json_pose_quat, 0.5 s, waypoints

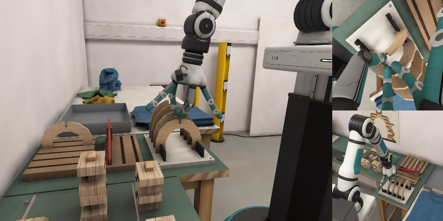R 502 -58 139, 15 -5 -99, -12 -99 3, 15, tips 0 -15 146, 112 -37 130, 9 12 147, -9 13 146, -110 -36 132. Base. Camera 781 525 320, -35 -90 -26, -93 36 2
{"arm": {"position": [0.502, -0.058, 0.139], "rotation": [0.020, 0.995, -0.061, 0.076], "gripper": 0.015, "thumb": [0.000, -0.015, 0.146], "index": [0.112, -0.037, 0.130], "middle": [0.009, 0.012, 0.147], "ring": [-0.009, 0.013, 0.146], "little": [-0.110, -0.036, 0.132]}, "base": [0.000, 0.000, 0.000]}

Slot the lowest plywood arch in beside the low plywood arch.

{"arm": {"position": [0.677, -0.124, 0.167], "rotation": [0.014, 0.995, -0.062, 0.072], "gripper": 0.019, "thumb": [0.000, -0.017, 0.146], "index": [0.113, -0.037, 0.129], "middle": [0.011, 0.014, 0.147], "ring": [-0.010, 0.015, 0.146], "little": [-0.113, -0.037, 0.129]}}
